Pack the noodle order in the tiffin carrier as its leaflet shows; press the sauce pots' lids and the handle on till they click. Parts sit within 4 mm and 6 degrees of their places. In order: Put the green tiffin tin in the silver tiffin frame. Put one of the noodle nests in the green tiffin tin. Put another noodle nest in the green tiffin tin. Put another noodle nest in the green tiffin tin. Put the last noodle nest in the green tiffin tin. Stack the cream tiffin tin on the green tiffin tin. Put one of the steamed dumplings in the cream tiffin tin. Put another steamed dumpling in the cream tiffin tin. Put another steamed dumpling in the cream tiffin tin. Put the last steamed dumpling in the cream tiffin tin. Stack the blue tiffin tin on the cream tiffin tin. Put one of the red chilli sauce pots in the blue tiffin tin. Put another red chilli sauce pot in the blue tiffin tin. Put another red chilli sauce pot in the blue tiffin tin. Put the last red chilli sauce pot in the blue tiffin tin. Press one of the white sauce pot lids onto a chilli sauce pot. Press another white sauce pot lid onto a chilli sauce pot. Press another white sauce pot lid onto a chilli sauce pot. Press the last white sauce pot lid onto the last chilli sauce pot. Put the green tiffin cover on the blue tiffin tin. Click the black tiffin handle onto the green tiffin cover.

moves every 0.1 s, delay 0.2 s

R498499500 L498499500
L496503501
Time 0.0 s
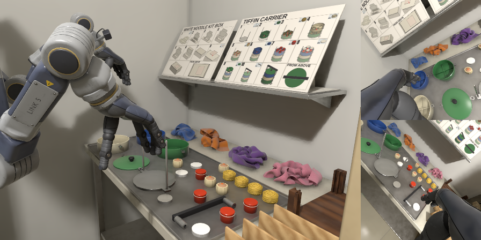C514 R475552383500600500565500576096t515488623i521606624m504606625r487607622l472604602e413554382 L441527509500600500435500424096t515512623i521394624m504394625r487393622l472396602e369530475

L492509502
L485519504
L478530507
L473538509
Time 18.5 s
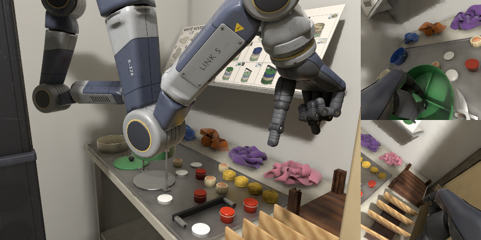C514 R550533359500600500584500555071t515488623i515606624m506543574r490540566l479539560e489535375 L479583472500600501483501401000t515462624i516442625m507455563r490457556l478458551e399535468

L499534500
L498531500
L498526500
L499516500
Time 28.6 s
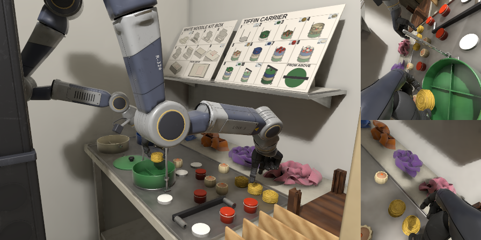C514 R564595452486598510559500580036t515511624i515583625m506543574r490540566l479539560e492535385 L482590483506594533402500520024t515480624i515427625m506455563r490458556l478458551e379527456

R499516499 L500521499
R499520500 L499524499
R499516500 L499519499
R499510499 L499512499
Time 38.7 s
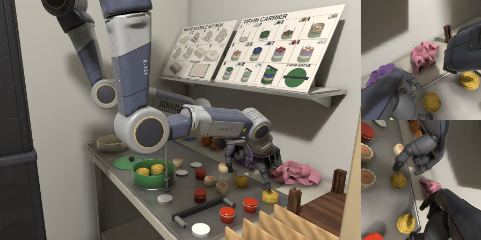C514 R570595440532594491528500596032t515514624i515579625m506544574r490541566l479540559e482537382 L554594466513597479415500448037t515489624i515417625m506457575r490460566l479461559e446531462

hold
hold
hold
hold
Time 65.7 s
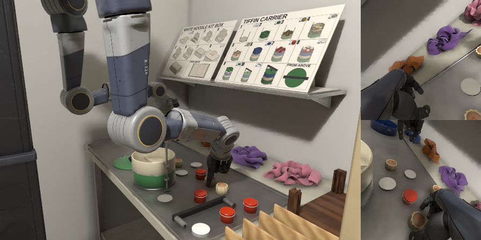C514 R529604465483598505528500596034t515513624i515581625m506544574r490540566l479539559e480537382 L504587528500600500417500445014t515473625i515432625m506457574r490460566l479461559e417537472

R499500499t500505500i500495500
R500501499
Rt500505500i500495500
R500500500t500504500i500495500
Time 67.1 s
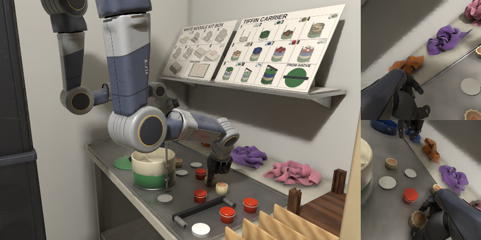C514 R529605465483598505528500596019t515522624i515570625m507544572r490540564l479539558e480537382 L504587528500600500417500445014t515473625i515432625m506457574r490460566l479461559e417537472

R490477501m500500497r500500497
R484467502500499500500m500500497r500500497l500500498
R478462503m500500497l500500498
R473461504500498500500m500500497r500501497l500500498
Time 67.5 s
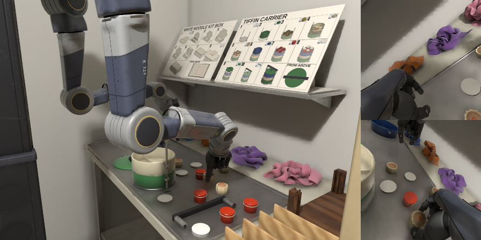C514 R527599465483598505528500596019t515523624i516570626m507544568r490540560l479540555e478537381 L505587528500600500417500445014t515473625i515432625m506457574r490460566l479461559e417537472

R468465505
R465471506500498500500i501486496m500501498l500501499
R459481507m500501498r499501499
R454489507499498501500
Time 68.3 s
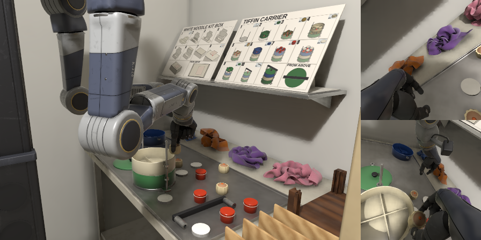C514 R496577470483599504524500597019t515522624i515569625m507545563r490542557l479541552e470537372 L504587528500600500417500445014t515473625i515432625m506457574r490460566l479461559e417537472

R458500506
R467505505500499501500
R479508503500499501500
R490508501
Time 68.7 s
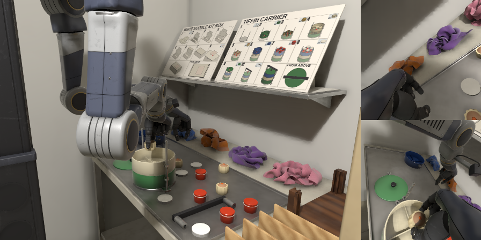C514 R473576474483599504521500598019t515522624i515569625m507545563r490543556l478542551e470537370 L504587528500600500417500445014t515473625i515432625m506457574r490460566l479461559e417537472

hold
R499501499
hold
hold
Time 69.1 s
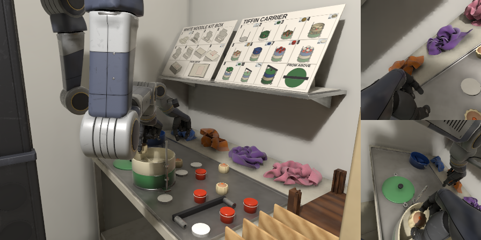C514 R469578475483598503520500598019t515522624i515569625m507545563r490543556l478542551e470537370 L504587528500600500417500445014t515473625i515432625m506457574r490460566l479461559e417537472

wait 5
R500506499
R500513500
R499521500
R499525500
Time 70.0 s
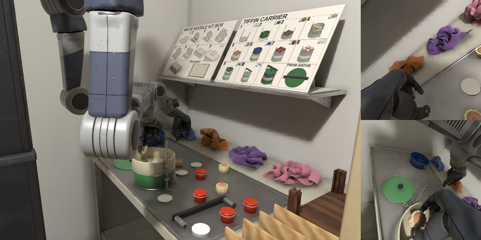C514 R469579475483598504520500598019t515522624i515569625m507545563r490543556l478542551e470537370 L504587528500600500417500445014t515473625i515432625m506457574r490460566l479461559e417537472

R499520499
R500511499
R500504499
hold
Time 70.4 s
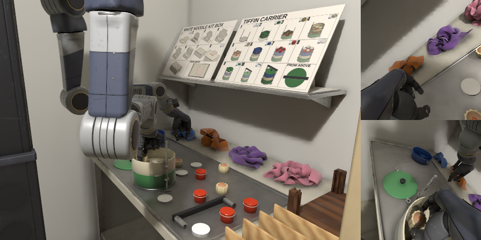C514 R469589475482598503520500598019t515522624i515569625m507545563r490543556l478542551e470537370 L504587528500600500417500445014t515473625i515432625m506457574r490460566l479461559e417537472

hold
R499500499t500507499i501493499 L499500497500502500500t500509500i500491500
Rt500501500i500499500 L499501494499505500500t500514500i500487500
Rt500499500i500501500 L497503489498510500500
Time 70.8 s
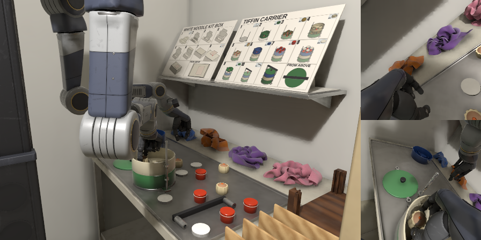C514 R469590475483598504520500598020t515522624i515570625m507545563r490543556l478542551e470537370 L504587528500600500416500446017t515475625i515430625m506457574r490460566l479461559e417537472

Rt500497500i500503500 L496505485497513499500
Rt500496500i500504500 L496506482496515499500
R500499499t500495500i500505500m500499503r500499502l500499501 L496506481496516499500
R501494499t500497500i500504500m500498507r500497503l501497503 L496506481496517499500
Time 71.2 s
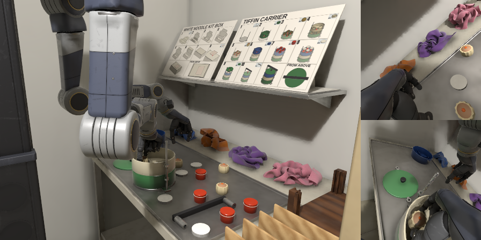C514 R469590475483598504520500598024t515520624i515572625m507545563r490543556l478542551e470537370 L503589523501600496409499459034t515487625i515420625m506457574r490460566l479461559e416537470

R504488499500500499500m500498507r500498506l501498505 L496506481495517499500
R513482498499500498500m500500506r500499504 L497506482495516498500
R525478497499500496500m500501505r500500503l500500502 L497506482496516498500
R536479496499501494500r500500502l500500502 L496506483496516499500
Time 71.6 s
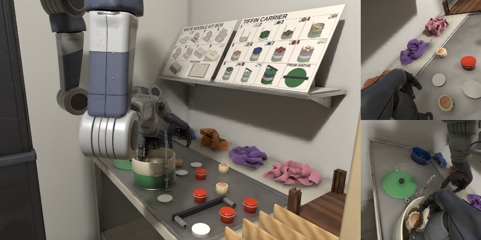C514 R471587475484599503520500598028t515516624i515577625m507543569r490540561l479539555e470537370 L502592514500599489401499485034t515487625i515420625m506457574r490460566l479461559e416537470

R544481495498502494500r500500502 L496505484496515500500
R547482494498501494500r500500502l500500502 L498503488497510500500
R548483494498501493500m500500501r500500502l500500502 L499502492499506499500
R547485493498502492500r500500502 L499501495
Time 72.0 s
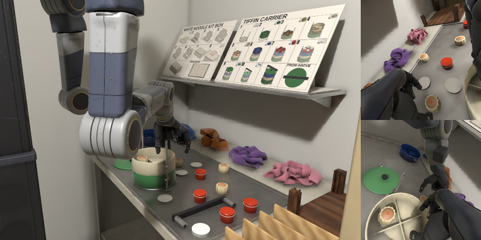C514 R489578474492600501522500597029t515516624i515577625m507544574r490540563l478539557e470537371 L500594507498599484400499508034t515487625i515420625m506457574r490460566l479461559e417537472

R545487491498502492500r500500502l501500502 L498500498499501500500
R540494483498501493500 L499499499
R536503475498501493500
R531512467498501493500
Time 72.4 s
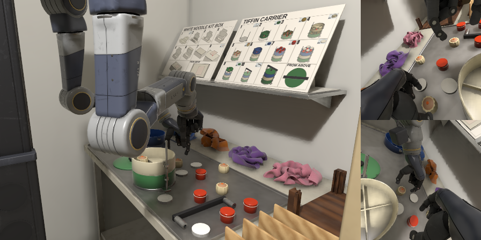C514 R512572469504600498524501597029t515516624i515577625m507544574r490540566l479539560e473537376 L500595506498598482401500512034t515487625i515420625m506457574r490460566l479461559e417537472

R528517462499502493500
R527519460499502493500
R527518461498501492500
R526518463498501493500
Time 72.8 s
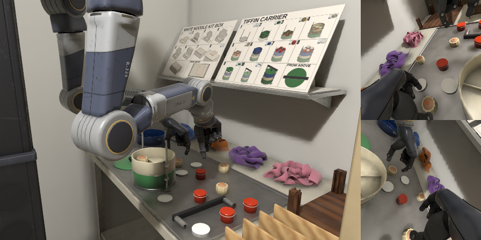C514 R524578455513599496527500596029t515516624i515577625m507544574r490540566l479539560e467537372 L500595506498598482401500512034t515487625i515420625m506457574r490460566l479461559e417537472

R524517466498501494500e486498500
R517512474499501495500
R510507484499501497500
R504503492
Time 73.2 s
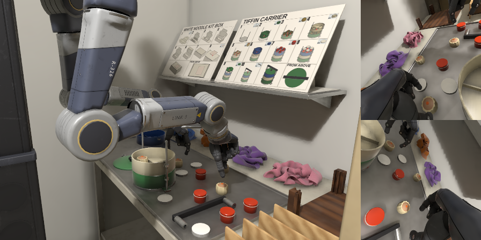C514 R536585439523597493528500596029t515516624i515577625m507544574r490540566l479539560e459535370 L500595506498598482401500511034t515487625i515420625m506457574r490460566l479461559e417537472

hold
hold
hold
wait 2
R499499500
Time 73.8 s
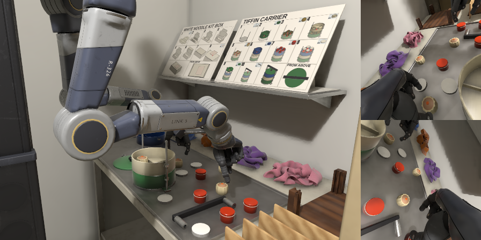C514 R538587436524597492529500596029t515516624i515577625m507544574r490540566l479539560e458535370 L500595506498598482401500511034t515487625i515420625m506457574r490460566l479461559e417537472

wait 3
L499505499
L499511499
L499516499
L499519499
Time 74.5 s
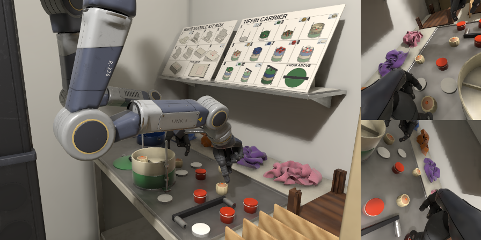C514 R538587437524597492529500596029t515516624i515577625m507544574r490540566l479539560e458535370 L500597505498598482401500511034t515487625i515420625m506457574r490460566l479461559e417537472

L499515499
L499510499
L499505500
hold
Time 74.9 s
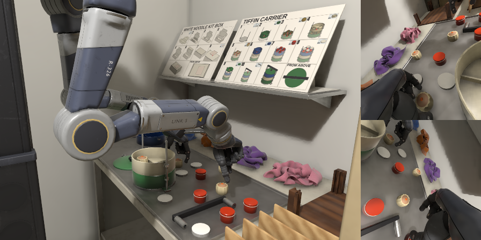C514 R538587437524597492529500596029t515516624i515577625m507544574r490540566l479539560e458535370 L500604505498598482401500511034t515487625i515420625m506457574r490460566l479461559e417537473

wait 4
L499499499
hold
hold
hold
Lt500493500i500505500
L500500500
Lt500494500i500505500
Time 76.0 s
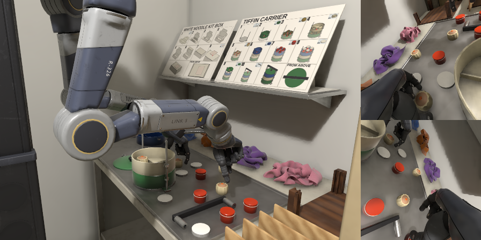C514 R538587437524597492529500596029t515516624i515577625m507544574r490540566l479539560e458535370 L500605505498598482401500511034t515487625i515420625m506457574r490460566l479461559e417537473

Lt500496500i500504500
L499500499t500496500i500504500
Lt500496500i500504500
Lt500495500i500504500
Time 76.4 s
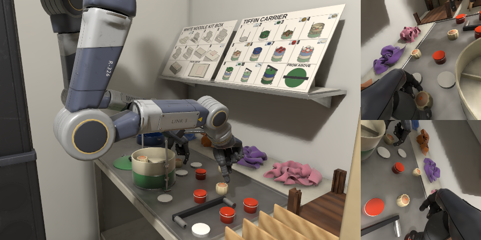C514 R538587437524597492529500596029t515516624i515577625m507544574r490540566l479539560e458535370 L500605505498598482401500512024t515480625i515425625m506457574r490460566l479461559e418537473

Lt500500499i500501500
Lt500495499i500504499
Lt501490498i501510498m501500497r500500497l500500498
Lt501485497i501514497
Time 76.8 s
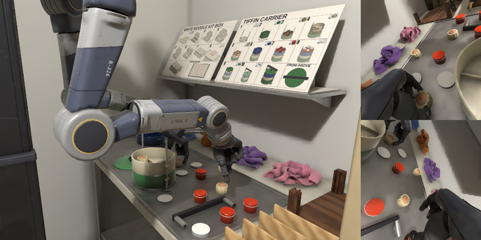C514 R538587437524597492529500596029t515516624i515577625m507544574r490540566l479539560e458535370 L500605505498598482401500511020t515478624i515427625m506457574r490460566l479461559e418537473

L499498499m500500497r500500497l501500497
L499494499t501486497i501514497m500500497r500500497
L499488500m500500497r500500497l501499498
L499478499m500500497r500500497l500500498
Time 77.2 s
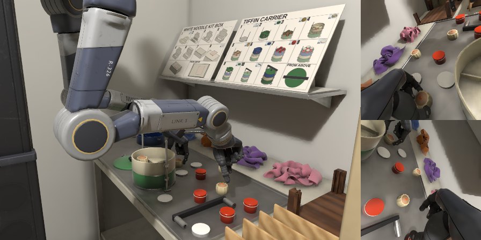C514 R538587437524597492529500596029t515516624i515577625m507544574r490540566l479539560e458535370 L500604505498598482401500512018t515476624i515429625m506457571r490460563l479461557e418537473

L499469497m500500497r500500497l500500498
L495464491
L491462485500501501500m500500497r500499498l500499498
L488462478500502501500
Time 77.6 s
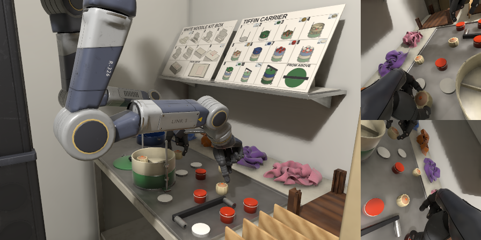C514 R538587437524597492529500596029t515516624i515577625m507544574r490540566l479539560e458535370 L500594504499598483401501511018t515476624i515429625m506457567r491460559l479460554e416537471

L486462472500502500500
L484463470500502500500m500499498r499499499l500499499
L483466470499503500500
L483475468
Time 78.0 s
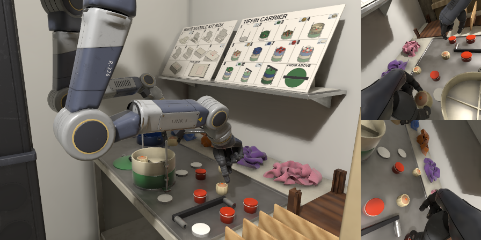C514 R538587437524597492529500596029t515516624i515577625m507544574r490540566l479539560e458535370 L494577494498599483401500513018t515476624i515429625m506457564r491459558l479459552e412537462

L482487467500502501500t500485496m500499500r500499499l500499499e487493470
L481502464500503501500
L480515463
L480521464499502500500
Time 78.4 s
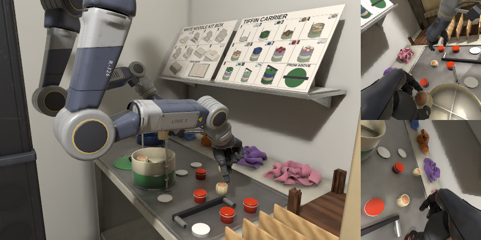C514 R538587437524597492529500596029t515516624i515577625m507544574r490540566l479539560e458535370 L486568480497599483401500517019t515476624i515429625m506455563r490458556l478458551e406535451

L482520468500502500500
L487515477
L491509486500501500500
L495504493
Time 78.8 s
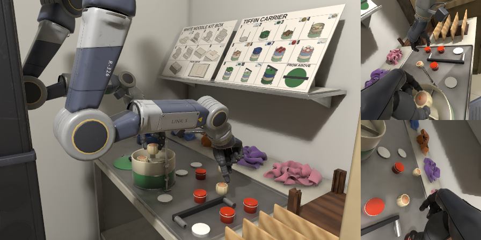C514 R538587436524597493529500596029t515516624i515577625m507544574r490540566l479539560e458535370 L479577465496598483402500520019t514476624i515429625m506455563r490458556l478458551e397527435

hold
L500500500
hold
hold
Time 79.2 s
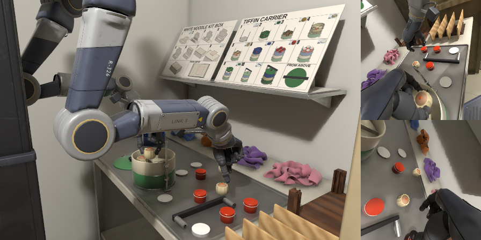C514 R538587436524597492529500596029t515516624i515577625m507544574r490540566l479539560e458535370 L477578462496598483402500520019t514476624i515429625m506455563r490458556l478458551e394525432

hold
L499506499
L499513499
L499521500
L499525500
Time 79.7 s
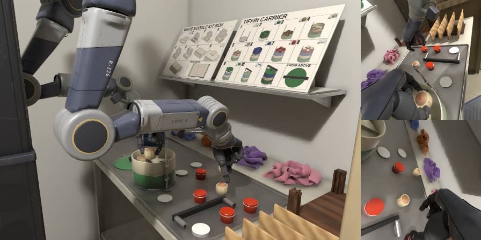C514 R538587436524597493529500596029t515516624i515577625m507544574r490540566l479539560e458535370 L477579462496598483402500520019t514476624i515429625m506455563r490458556l478458551e394525432

L499520499
L499511499e503500498
L499505500
hold
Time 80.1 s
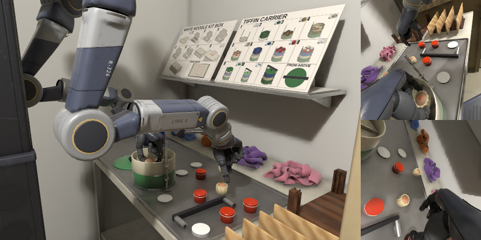C514 R538587436524597492529500596029t515516624i515577625m507544574r490540566l479539560e458535370 L477589462496598483402500520019t514476624i515429625m506455563r490458556l478458551e395526433

hold
L499499500
Lt501490498i502511498r500499500
Lt500497499i500504499
Lt500501500i500499500r500501500
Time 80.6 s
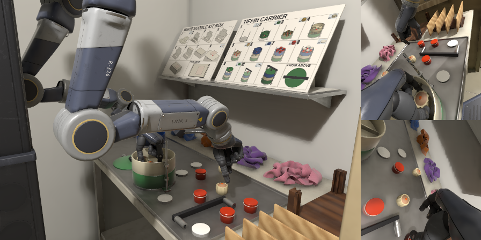C514 R538587436524597492529500596029t515516624i515577625m507544574r490540566l479539560e458535370 L477590462496598483402500520019t514476624i515429625m506455563r490458556l478458551e395526433

Lt500502500i500498500r500501500
Lt500503500i500497500
Lt500504500i500496500
L499500500t500505500i500496500m500501505r500500503l500502503
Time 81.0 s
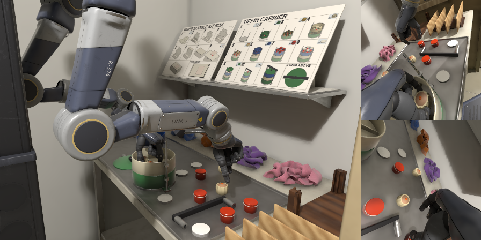C514 R538587436524597492529500596029t515516624i515577625m507544574r490540566l479539560e458535370 L477590462496598483402500520022t514478624i515427625m506455563r490458556l478458551e395526433

Li500498500m500500506r500501504l500501503
Lm500500506r500501507l501502505
Lt501501500m500500506l500501502
Lm500501505r500501504l500500502
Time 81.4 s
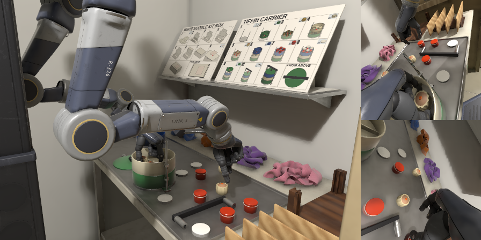C514 R538587436524597492529500596029t515516624i515577625m507544574r490540566l479539560e458535370 L477590462496598483402500520029t514483624i515423625m506455569r490459561l478460554e395526433

Lr500500502l500500502
Lr500500502
Lm500500501l500500502
L499499499
L499493499
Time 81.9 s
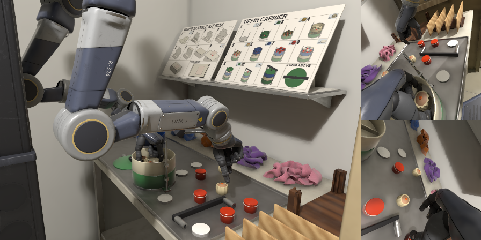C514 R538587436524597492529500596029t515516624i515577625m507544574r490540566l479539560e458535370 L477590462496598483402500520028t515483624i515423625m506456574r490460565l478460558e395526433

L500486500l501501501
L506477503501500499500l501501501
L515471506503500499500
L527474511505499500500
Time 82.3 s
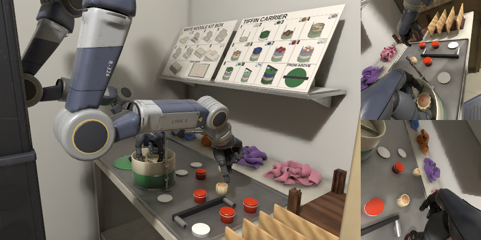C514 R538587436524597492529500596029t515516624i515577625m507544574r490540566l479539560e458535370 L478586462496599483402500520029t515483624i515423625m506456574r490460566l479461559e395526432

L538481516507498499500
L543491518508498498500
L545501519508498498500
L545510519508498498500
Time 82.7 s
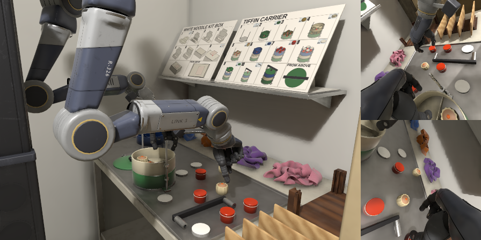C514 R538587436524597493529500596029t515516624i515577625m507544574r490540566l479539560e458535370 L494576470498600494402499518029t515483624i515423625m506456574r490460566l479461559e402533446

L545516518508499498500
L545519518509499498500
L545520519509498498500
L545520518508498498500
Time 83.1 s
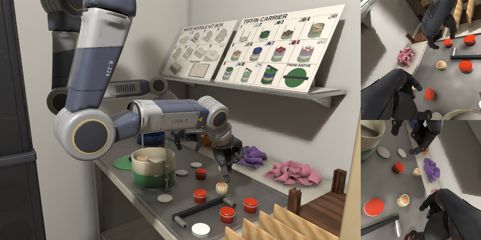C514 R538587437524597492529500596029t515516624i515577625m507544574r490540566l479539560e458535370 L512581478499600505401499516029t515483624i515423625m506456574r490460566l479461559e410537464

L545519518508498497500
L544518518508498497500
L540517516508499498500e542484523
L529512512506499498500
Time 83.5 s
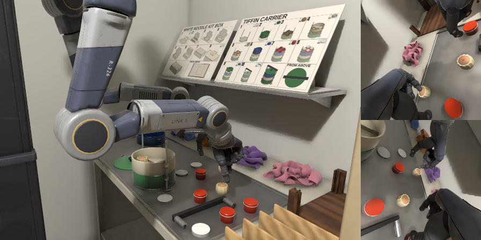C514 R538587437524597492529500596029t515516624i515577625m507544574r490540566l479539560e458535370 L533590487501598518401499513029t515483624i515423625m506456574r490460566l479461559e427535483

L518507507503499498500
L507503502
L500501500501500499500
hold
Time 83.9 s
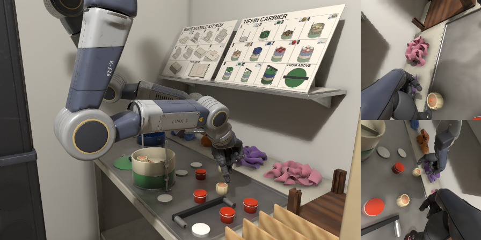C514 R538587436524597492529500596029t515516624i515577625m507544574r490540566l479539560e458535370 L545595492502597525401499511029t515483624i515423625m506456574r490460566l479461559e441529490

hold
hold
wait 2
L499500500
hold
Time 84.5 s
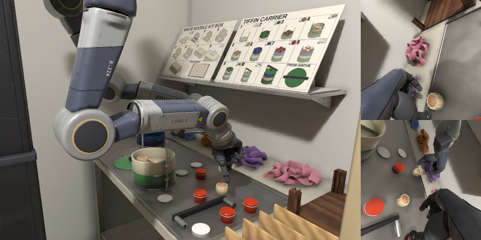C514 R538587436524597492529500596029t515516624i515577625m507544574r490540566l479539560e458535370 L545595492503597526401500511029t515483624i515423625m506456574r490460566l479461559e441529490

hold
hold
L499504499t500504500i501496500
L499510500
L499515500i500497500
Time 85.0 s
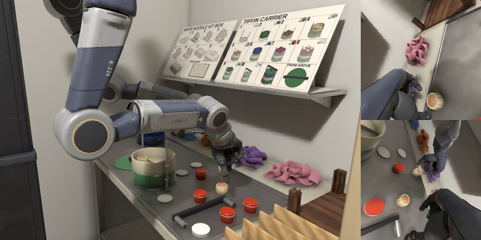C514 R538587436524597492529500596029t515516624i515577625m507544574r490540566l479539560e458535370 L545595492503597526401500511029t515483624i515423625m506456574r490460566l479461559e441529490

L499518500
L499516500
L499510499
L499505499
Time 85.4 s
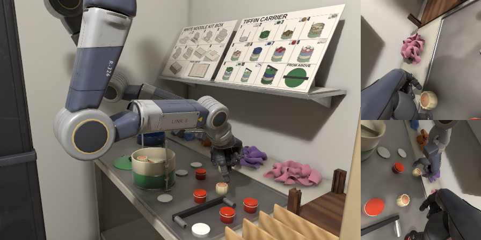C514 R538587436524597492529500596029t515516624i515577625m507544574r490540566l479539560e458535370 L545603492503597526401500511034t515487624i515419625m506456574r490460566l479461559e443528489

hold
hold
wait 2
Rt500497500i500504500 Lt500495500i500504500
L499500500t500494500i500505500
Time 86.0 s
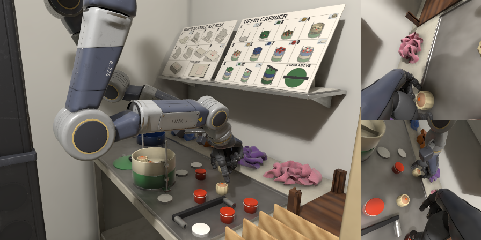C514 R538587436524597492529500596029t515516624i515577625m507544574r490540566l479539560e458535370 L545605492503597526401500511034t515487624i515419625m506456574r490460566l479461559e444528489

Li500505500
Lt500496500i500505500
Lt500497500i500505500
Lt500497500i500504500
Lt500496500i500504500
